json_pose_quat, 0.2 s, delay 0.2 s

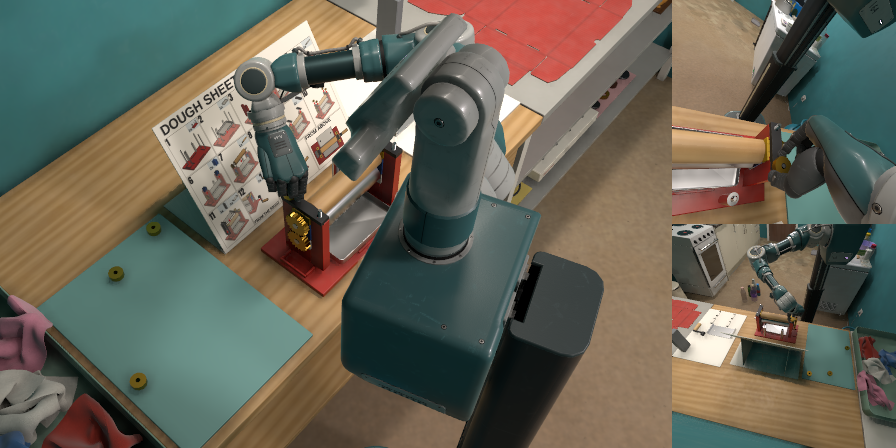R 377 -286 191, -4 0 -100, -73 68 3, 14, tips 17 21 124, 16 56 126, 7 45 62, -10 43 56, -22 41 51. Base. Camera -39 460 1220, 25 -55 -80, -91 -41 0
{"arm": {"position": [0.377, -0.286, 0.191], "rotation": [0.018, 0.401, -0.916, -0.007], "gripper": 0.014, "thumb": [0.017, 0.021, 0.124], "index": [0.016, 0.056, 0.126], "middle": [0.007, 0.045, 0.062], "ring": [-0.010, 0.043, 0.056], "little": [-0.022, 0.041, 0.051]}, "base": [0.000, 0.000, 0.000]}

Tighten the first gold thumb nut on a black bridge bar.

{"arm": {"position": [0.378, -0.285, 0.191], "rotation": [0.017, 0.400, -0.916, -0.007], "gripper": 0.023, "thumb": [0.008, 0.014, 0.123], "index": [0.016, 0.061, 0.125], "middle": [0.007, 0.044, 0.063], "ring": [-0.010, 0.044, 0.055], "little": [-0.021, 0.041, 0.051]}}
